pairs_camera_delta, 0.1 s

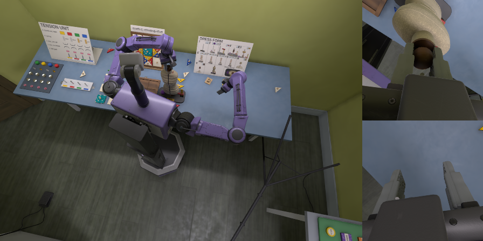R 281 -216 1247, -25 13 96, 64 -72 27, 57. L -80 -341 1162, 0 36 93, 96 -27 10, 26. Base. Camera 1331, -1 -36 -93

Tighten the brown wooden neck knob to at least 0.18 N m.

R: position x=+0 y=+0 z=+1 | L: position x=+1 y=-1 z=+0 rotation rx=+0.0 ry=+0.1 rz=+0.3 grip=-26 | base forward=+0 left=+0 turn_left=+0.0
